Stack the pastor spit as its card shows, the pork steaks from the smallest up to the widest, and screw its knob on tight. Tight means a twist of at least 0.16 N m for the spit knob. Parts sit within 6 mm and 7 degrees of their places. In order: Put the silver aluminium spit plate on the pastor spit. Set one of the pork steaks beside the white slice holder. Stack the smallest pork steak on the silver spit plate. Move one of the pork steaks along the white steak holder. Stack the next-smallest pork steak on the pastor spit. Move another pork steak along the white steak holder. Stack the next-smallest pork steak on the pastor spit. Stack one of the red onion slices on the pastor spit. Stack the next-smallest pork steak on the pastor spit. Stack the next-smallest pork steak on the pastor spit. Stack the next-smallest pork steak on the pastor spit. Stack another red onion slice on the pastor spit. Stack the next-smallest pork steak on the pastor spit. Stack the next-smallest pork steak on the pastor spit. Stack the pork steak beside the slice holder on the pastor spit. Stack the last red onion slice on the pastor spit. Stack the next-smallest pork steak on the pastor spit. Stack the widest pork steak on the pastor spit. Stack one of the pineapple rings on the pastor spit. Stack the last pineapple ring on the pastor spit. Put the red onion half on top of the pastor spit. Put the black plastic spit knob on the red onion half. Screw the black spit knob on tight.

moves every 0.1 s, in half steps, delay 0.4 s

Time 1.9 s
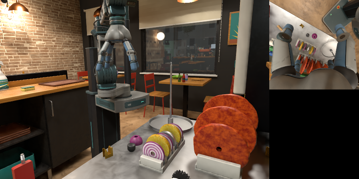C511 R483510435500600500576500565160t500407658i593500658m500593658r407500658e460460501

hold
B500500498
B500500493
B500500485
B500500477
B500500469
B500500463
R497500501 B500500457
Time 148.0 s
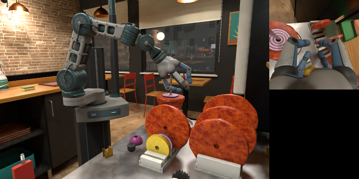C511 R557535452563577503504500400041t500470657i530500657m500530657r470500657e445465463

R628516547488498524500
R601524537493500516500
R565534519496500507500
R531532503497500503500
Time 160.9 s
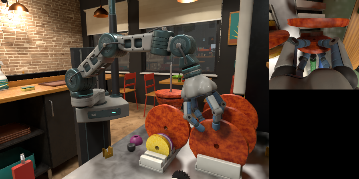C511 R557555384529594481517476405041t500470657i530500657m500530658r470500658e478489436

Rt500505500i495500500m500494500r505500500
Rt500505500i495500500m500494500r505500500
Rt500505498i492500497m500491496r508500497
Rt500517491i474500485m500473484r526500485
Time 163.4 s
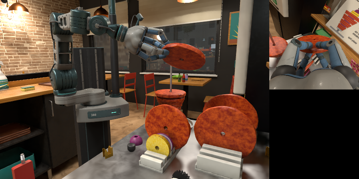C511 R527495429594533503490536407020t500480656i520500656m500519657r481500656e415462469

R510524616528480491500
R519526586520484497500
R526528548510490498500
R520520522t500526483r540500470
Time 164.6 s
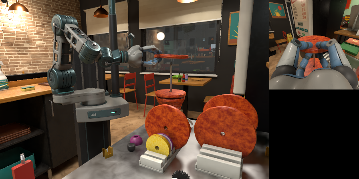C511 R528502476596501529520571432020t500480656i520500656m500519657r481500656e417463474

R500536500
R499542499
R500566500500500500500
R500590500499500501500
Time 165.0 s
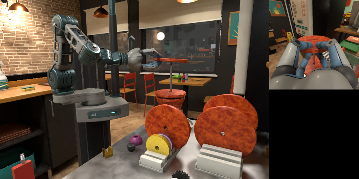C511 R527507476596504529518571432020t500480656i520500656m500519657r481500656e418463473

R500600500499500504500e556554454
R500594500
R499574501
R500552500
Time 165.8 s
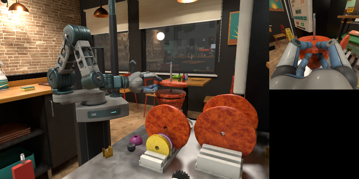C511 R528536476596507529515571431020t500480656i520500656m500519657r481500656e436478458

R500498500500500500500t500514493i476500486m501476486r522500488
Rt500501500i499500500m500500501r499500500
Rt500498500i502500500m500502500r498500500
Rt500496500i504500500m500504500r496500500
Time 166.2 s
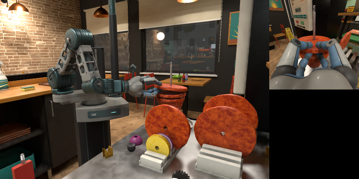C511 R527540476596507529515571431020t500480656i520500656m500519657r481500656e438481456

Rt500493499i507500499m500509499r493500500
Rt500492501i507500500m500510500r492500501
Rm500509500r492500501
Rt500498501m500506500r494500501
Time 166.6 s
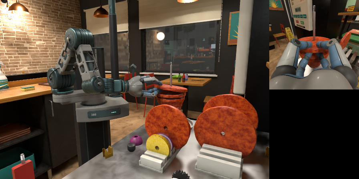C511 R527540476596508529515571431024t500478657i523500657m500521657r478500656e438481456

R491502497i501500500
R477506495
R465510490m500501501
R459512488
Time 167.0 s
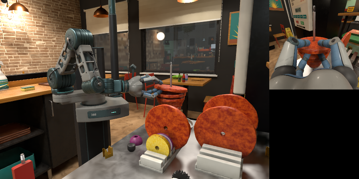C511 R527540476596507529515571431042t500470657i530500657m500531657r470500657e438481456

R457508478497498503500m500499501r500500501
R457496464492496506500m500497500r502500500
R467488445479492516500m500497500r503500500
R484488425464486529500e441436535
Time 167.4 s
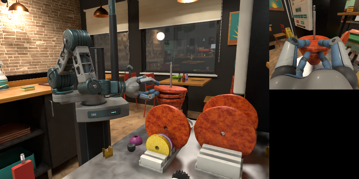C511 R522541474596507528515571431044t500470657i530500657m500533657r467500658e435482455

R499490415452484537500
R503492419448484542500m500499500
R502494429447486543500
R502494438447488543500
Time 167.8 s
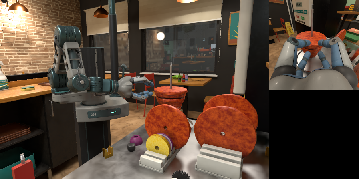C511 R515540465593517531513564424042t500470657i530500657m500531658r468500658e426478454

R502492443447490543500
R504490445447490543500
R504486445448492544500
R505480443447492546500
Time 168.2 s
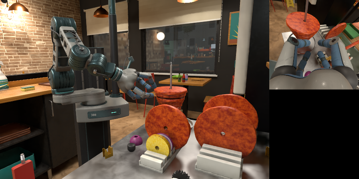C511 R514540449580554528509535407041t500470657i530500657m500530658r470500658e419467462

R511474438450494549500
R518470431455494549500
R521482439466496540500
R521508462480498523500
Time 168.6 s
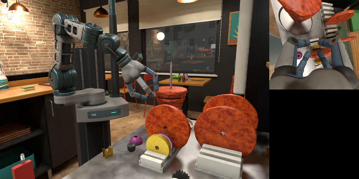C511 R514539436557582507510501401041t500470657i530500657m500530658r470500658e420463467

R514522483490500510500
hold
hold
hold
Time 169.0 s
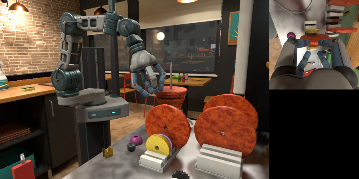C511 R517534422532594484517478404041t500470657i530500657m500530658r470500658e430463465

hold
hold
hold
R508522494
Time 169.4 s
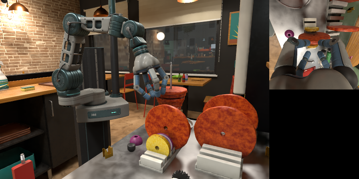C511 R518537421529594481517476405041t500470657i530500657m500530658r470500658e435464464

R514544489
R518556487
R517552489500500500500
R513542493e520516491
R510532493e514516494
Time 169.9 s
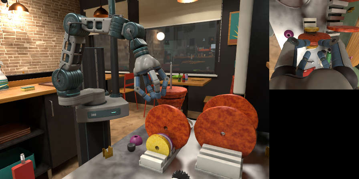C511 R519540420529594481517476405041t500470657i530500657m500530658r470500658e435464464

R503516497
R501506499
hold
hold
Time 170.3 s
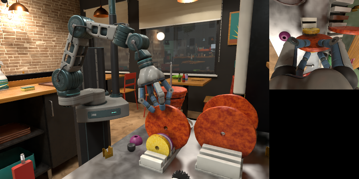C511 R522550418529594482518476405041t500470657i530500657m500530658r470500658e441467461

hold
Rt500504500i496500500m500495500r506500500
hold
Rt500504500i496500500m500495500r506500500
Rt500504500i496500500m500495500r506500500
Rt500504500i496500500m500495500r506500500
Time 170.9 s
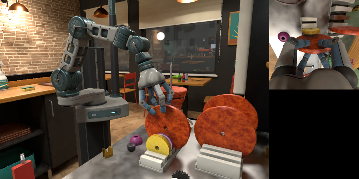C511 R522551418529594481518476405041t500470657i530500657m500530658r470500658e442468461

Rt500504500i496500500m500495500r506500499
Rt500501500i499500500m500499500r502500499
Rt500511495i483500492m500482491r519500490
R500500500t500523487i466500479m500466478r535500477
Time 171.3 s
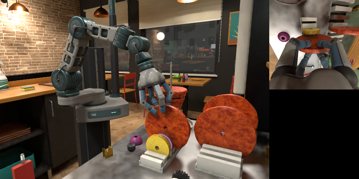C511 R522551418529594481518476405030t500475657i526500657m500524658r476500658e442468461

Rt500530480i457500467m500457466r545500465
Ri459500469m500459468r543500467
Rt500527482
R497484503t500527483
R493460504
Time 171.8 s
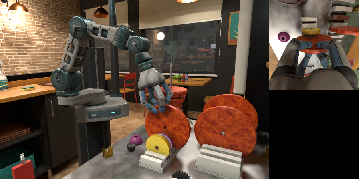C511 R522552418529594481518476405021t500479656i521500656m500519656r481500657e442468461

R489430506501500496500
R485404507503502491500
R483386506510506482500
R482376504518510470500
R480376506524514459500
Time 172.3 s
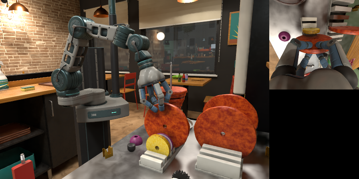C511 R522548418529594481517476405020t500479656i521500656m500519656r481500657e441467461

R480384512531516452500
R483398520536516449500
R485414527539514446500
R489428537540514444500
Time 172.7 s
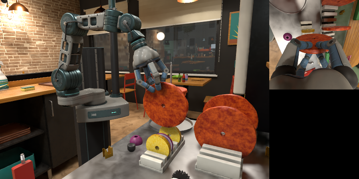C511 R519527420539591486511481402020t500480656i521500656m500519656r481500657e430464464

R492438545540512444500
R496450555543510444500
R501462565543508444500
R505476581545506446500
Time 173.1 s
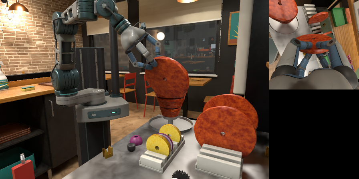C511 R516505424567574499496503400020t500480656i521500656m500519656r481500657e419462466

R509486596545502446500
R515500610545498451500
R521514619543492461500
R525526617537486474500e527510487
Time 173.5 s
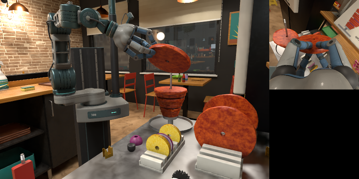C511 R516494435590543510495534406020t500480656i521500656m500518656r481500657e410461473

R529532607528482486500
R529532582518484493500
R529530548
R521522518503496497500
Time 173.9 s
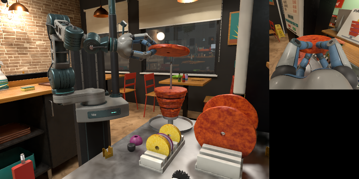C511 R519493457598508519510561422020t500480656i521500656m500518656r482500657e408461478

R510508507
hold
hold
hold
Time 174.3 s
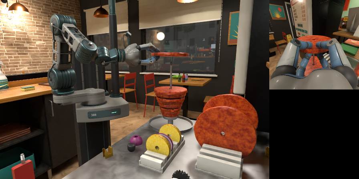C511 R525500475596499528521571433020t500480656i521500656m500518656r482500656e415463474

R499512499500500503500
R497528497499500507500
R499534499
R500532500
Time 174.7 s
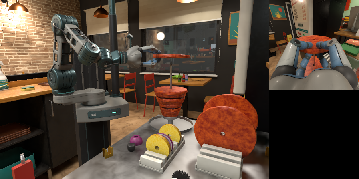C511 R527501476596499529521571433020t500480656i521500656m500518656r482500656e417463473

R500532500
R500536500i460499469r541499468
R500550500499500501500
R501568501499500507500
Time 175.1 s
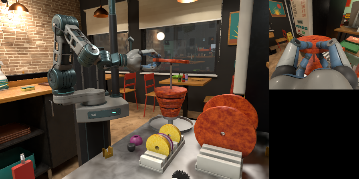C511 R526507475596503529519571432020t500480656i521500656m500518656r482500656e418463472

R501580501499498510500e535526473
R501580501497498509500
R499564501497500506500i460499469m500461470r541499468
R500546500i459499469r541499468
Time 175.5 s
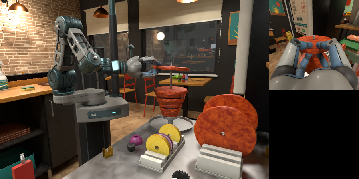C511 R527517475596505529517571431020t500480656i521500656m500518656r482500656e424466467

R500522500i459499469r541499468
R500506500i459499469r541499468
Ri459499469r541499468
Ri459499469r541499468
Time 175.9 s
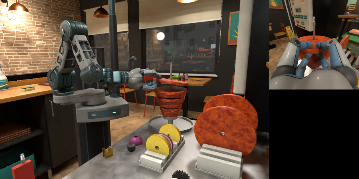C511 R527532475595512529513571430020t500480656i521500656m500518656r482500656e431472461

Ri459499469r541499468
R499498501t500514493i477499487m500478487r523499487
Rt500500499i501500500m500500501r501500500
Rt500498500i502500500m500502500r498500500
R500498500500500500500t500496500i504500500m500504500r496500500
R500500500t500494500i505500500m500508500r491500500
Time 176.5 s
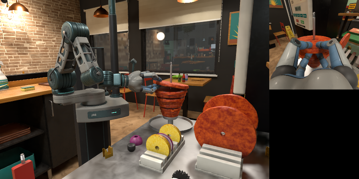C511 R527535475595512529513570430020t500479656i521500656m500518656r481500657e433474460

Rt500493501i507500500m500510500r490500500
Rt500496501i505500501m500509501r490500500
Ri502500501m500507501r493500500
R491500497
R477504492
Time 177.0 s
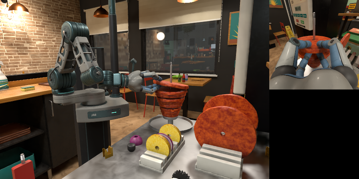C511 R527534475595512529512570430030t500474656i525500657m500523657r476500657e433473460

R465510488m500499500r501500500
R459512488r503500500
R457510481499500501500m500496499r504500500
R456504468493498507500m500495499r504500500
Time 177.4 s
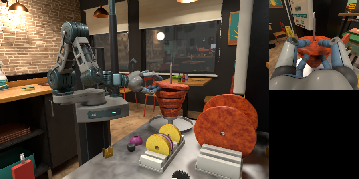C511 R526535475595512529513570430045t500470657i530500658m500534658r466500657e433474460

R467508445480494517500
R486522420464490531500m500498500
R502534407454490541500
R506538408450492546500
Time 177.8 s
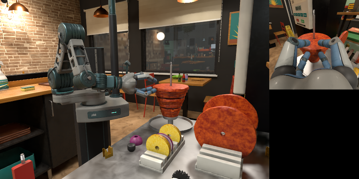C511 R518537472595512529512570430045t500470657i530500658m500534658r467500657e428475457

R503538419448492547500
R504536428445492547500
R502532432445494547500
R499530438445496547500
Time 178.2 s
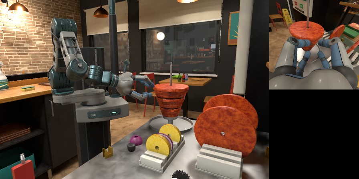C511 R514542457589536529505554416041t500470657i530500658m500530657r470500657e421469460

R499526441445498547500
R502524443447498549500e537504517
R504520445448498550500e552506507
R505516443448500550500e571508499
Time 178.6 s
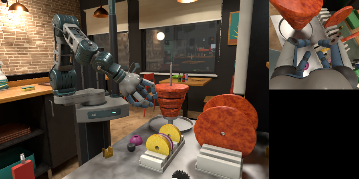C511 R514550441570571513499519402041t500470657i529500658m500530658r470500657e422464464

R512510436450502551500
R515508433452504554500
R518514445461504546500
R519528463476504527500
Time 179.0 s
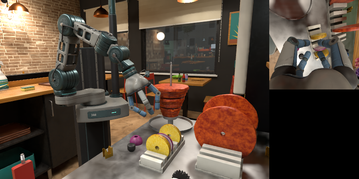C511 R513556428542589484501482402041t500470657i529500658m500530658r470500657e429464467

R514528483487502513500
hold
R503504500
hold
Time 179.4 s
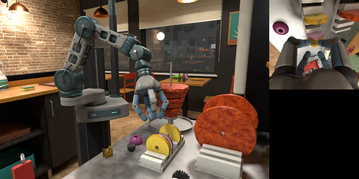C511 R515558413510589455511454412041t500470657i529500658m500530658r470500657e450468465

hold
hold
R506520497t500503500i497500500m500496500r504500500
R513540493t500507498i488500496m500488496r512500496
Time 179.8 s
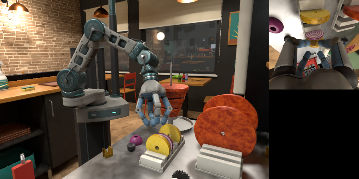C511 R517562411505587450512450414041t500470657i529500658m500530658r470500657e457471464

R518550490t500503500i497500500m500497500r503500500
R515548490t500509497i485500494m500486494r514500494
R513542493t500498501i502500501m500502501r497500501
R508532494i505500502m500504502r496500502
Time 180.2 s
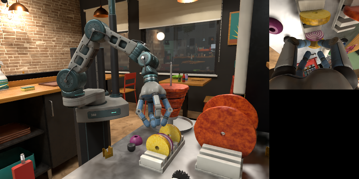C511 R517564411505587450513450414037t500472657i528500658m500528657r472500657e458471464

R506518497m500508503r492500503
Rr496500502
hold
hold
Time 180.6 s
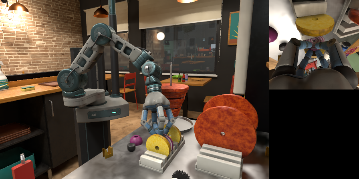C511 R521574409505587450513450414025t500477656i520500655m500521655r479500655e464476462

hold
Rt500504500i495500500m500496500r505500500
hold
Rt500504500i494500500m500495500r505500500
Rt500504500i494500500m500495500r505500500
Rt500504500i494500500m500495500r505500500
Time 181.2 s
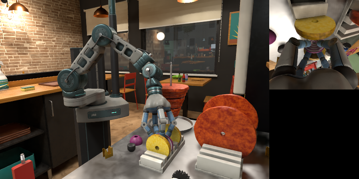C511 R521575409505587450513450414034t500473657i526500658m500527657r473500658e466477461

Rt500504500i494500500m500495500r505500500
Rt500504500i499500499m500499500r501500499
Rt500504500i500500499m500501500r500500499
Rt500504497i488500494m500490495r511500495
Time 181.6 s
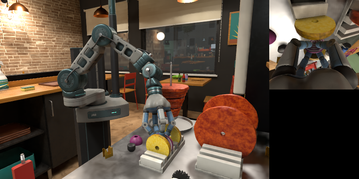C511 R521575409505587450513450414024t500478657i520500658m500522657r479500658e466477461

Rt500515491i471500483m500472484r529500484
R497486500t500525483i459500470m500459470r542500470
R492460503t500527482i456500464m500457466r544500465
R492432503504506493500t500525483r543500465
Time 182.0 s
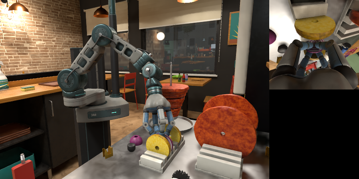C511 R521575409505587450513450414019t500482658i518500658m500520658r480500658e466477461

R497414503514512483500
R506412503524516470500
R517416514534516457500i458500465m500461468
R517418522539516449500
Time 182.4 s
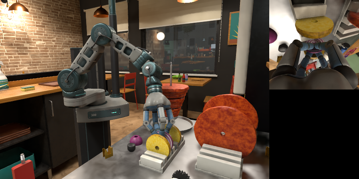C511 R521572410506587451513451414011t500485655i515500657m500516656r484500657e464475462

R512418531540512444500
R509418540542508443500
R506418548540504442500
R505418555542502440500
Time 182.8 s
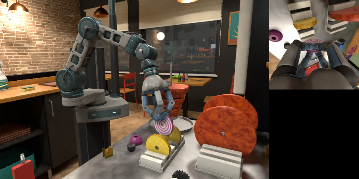C511 R523555412520591464496464407010t500486654i514500656m500515656r486500656e449468461

R503416565542500440500
R505414575543498442500
R507414585545496443500
R507416593545494443500
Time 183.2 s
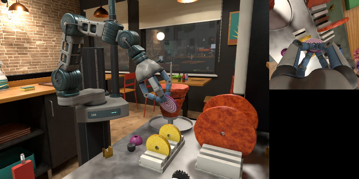C511 R526538420553584487481496402009t500486654i514500656m500515656r486500656e431464463

R507420605543492447500
R511426614543492453500
R518436621541492461500t500522485i459500466e492502526
R522452623535492470500e497502528
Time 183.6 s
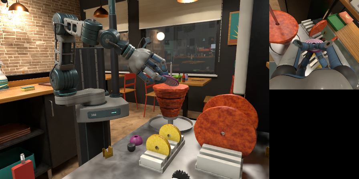C511 R528520436582556508487532406009t500487654i513500656m500515656r486500656e420463467

R527470619527494481500
R531492592520496491500
R533512555
R524516524504498499500
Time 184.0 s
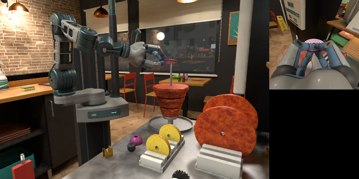C511 R530504459595522524506560420009t500487654i513500656m500515656r486500656e416462472

R511510508
hold
hold
hold
